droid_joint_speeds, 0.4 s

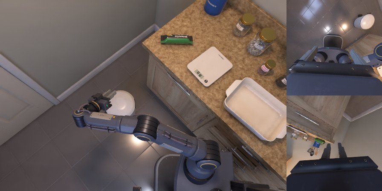R joints 5 60 -14 45 -64 101 -94, 540 -496 946, -48 -74 -47, 85 -27 -46, 24. L joints -50 29 -4 51 -13 115 42, 378 -5 1222, 0 0 -100, 0 -100 0, 110. Torso joints 444. Camera 375 -140 1968, 0 -32 -95, -100 -5 2

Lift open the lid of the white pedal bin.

[-0.04, 0.28, -0.08, -0.07, -0.27, -0.16, -0.42, 0.78, 0.00, 0.00, 0.00, 0.00, 0.00, 0.00, 0.00, 0.00, 0.000]
